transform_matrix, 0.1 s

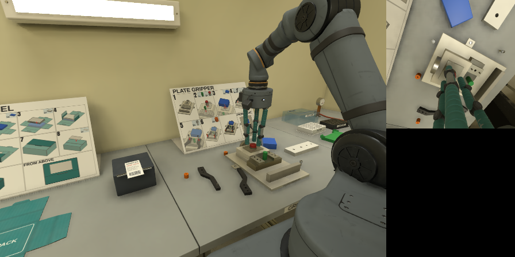R 499 -213 930, 0 0 -100, -30 -95 0, 33. Base. Camera -20 238 1222, 88 -34 -34, -38 -93 -4
matrix: 0.954 -0.300 0.005 0.499 -0.300 -0.954 -0.003 -0.213 0.005 0.001 -1.000 0.930; gripper: 0.033
base: 0.000 0.000 0.000

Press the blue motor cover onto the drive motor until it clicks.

matrix: 0.940 -0.325 0.108 0.509 -0.324 -0.946 -0.028 -0.230 0.111 -0.009 -0.994 0.946; gripper: 0.073
